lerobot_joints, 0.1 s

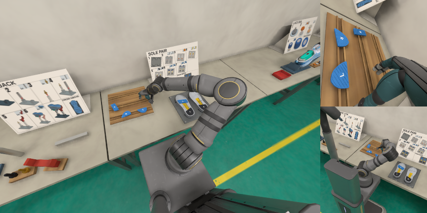R joints 76 47 85 123 -57 28 1, 468 42 75, 2 -4 -100, 79 61 -1, 79, tips 12 -6 104, 18 85 106, 4 85 105. Torso joints 481. Base. Head -23 54. Camera 7 130 643, 54 -23 -81, -39 -92 0
{"j1.pos": 75.8, "j2.pos": 46.8, "j3.pos": 85.0, "j4.pos": 123.3, "j5.pos": -57.1, "j6.pos": 28.0, "j7.pos": 1.1, "grip.pos": 97, "thumb_x.pos": 12.4, "thumb_y.pos": -6.5, "thumb_z.pos": 104.4, "index_x.pos": 18.0, "index_y.pos": 84.7, "index_z.pos": 105.5, "middle_x.pos": 3.6, "middle_y.pos": 84.7, "middle_z.pos": 105.4, "t1.pos": 481.0, "forward.pos": 0.0, "left.pos": 0.0, "turn_left.pos": 0.0, "pan.pos": -22.8, "tilt.pos": 54.5}

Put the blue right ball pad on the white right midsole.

{"j1.pos": 57.2, "j2.pos": 33.4, "j3.pos": 73.3, "j4.pos": 121.1, "j5.pos": -60.3, "j6.pos": 20.0, "j7.pos": 25.8, "grip.pos": 98, "thumb_x.pos": 12.5, "thumb_y.pos": -6.5, "thumb_z.pos": 104.5, "index_x.pos": 17.9, "index_y.pos": 84.7, "index_z.pos": 105.5, "middle_x.pos": 3.6, "middle_y.pos": 84.9, "middle_z.pos": 105.4, "t1.pos": 479.8, "forward.pos": 0.0, "left.pos": 0.1, "turn_left.pos": 0.0, "pan.pos": -22.8, "tilt.pos": 54.5}
